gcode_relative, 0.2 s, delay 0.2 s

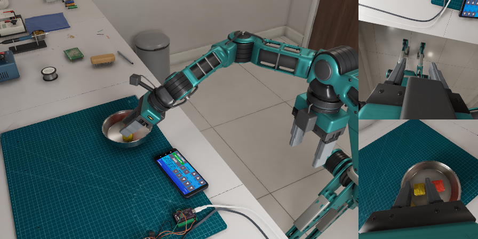R 630 -434 58, 63 -35 -69, -48 -88 0, 36. L 352 -35 190, 2 0 -100, 0 -100 0, 60. Camera 837 321 726, -34 -69 -64, -89 45 -1

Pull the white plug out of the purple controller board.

T1 G91 G1 X3.8 Y13.3 Z12.4 A0.0 B0.0 C6.3 S36.2
T2 G91 G1 X9.7 Y-4.5 Z-6.1 A-0.2 B-1.4 C0.0 S33.6
